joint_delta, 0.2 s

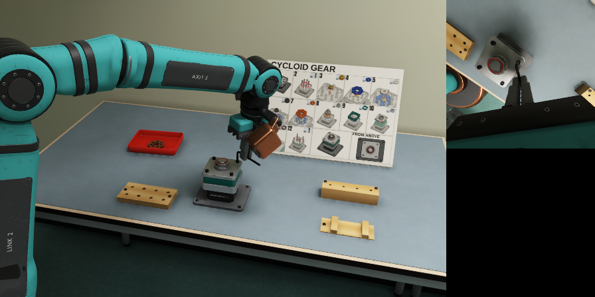R joints 45 9 98 8 76 89, 547 -453 137, 5 13 -99, 70 -72 -6, 4. Camera -499 -557 749, 86 14 -49, 15 -99 -1

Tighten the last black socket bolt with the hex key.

R502493511506491581496
